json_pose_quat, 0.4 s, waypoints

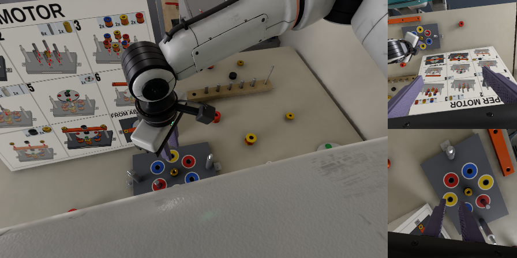R 327 1 83, 0 0 -100, -79 61 0, 29. L 397 190 475, 0 0 -100, 0 100 0, 128. Base. Head -14 60. Camera 135 -16 508, 49 -12 -87, -24 -97 0
{"right": {"position": [0.327, 0.001, 0.083], "rotation": [0.001, -0.443, 0.897, 0.001], "gripper": 0.029}, "left": {"position": [0.397, 0.190, 0.475], "rotation": [0.000, -0.001, 1.000, -0.001], "gripper": 0.128}, "base": [0.000, 0.000, 0.000], "head": [-0.237, 1.047]}

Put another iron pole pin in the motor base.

{"right": {"position": [0.453, -0.091, 0.085], "rotation": [0.000, -0.443, 0.897, -0.001]}}
